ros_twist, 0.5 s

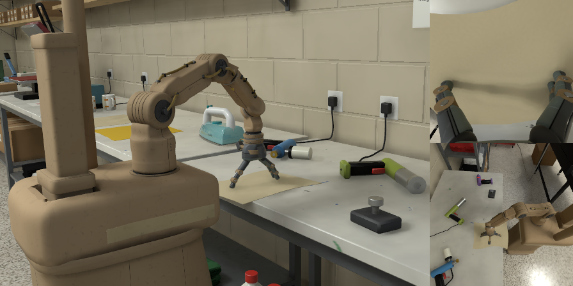R 433 106 4, 1 0 -100, 100 0 1, 106, tips 0 -80 111, 10 80 112, -10 78 113. Camera -465 -1129 445, 51 83 -20, 85 -53 -4

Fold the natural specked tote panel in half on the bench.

twist: {linear: {x: 0.000, y: 0.002, z: -0.007}, angular: {x: 0.00, y: 0.00, z: 0.00}}
gripper: {position: 0.106}
thumb: {thumb_x: 0.000, thumb_y: -0.017, thumb_z: -0.015}
index: {index_x: 0.000, index_y: 0.008, index_z: -0.005}
middle: {middle_x: 0.000, middle_y: 0.019, middle_z: -0.016}
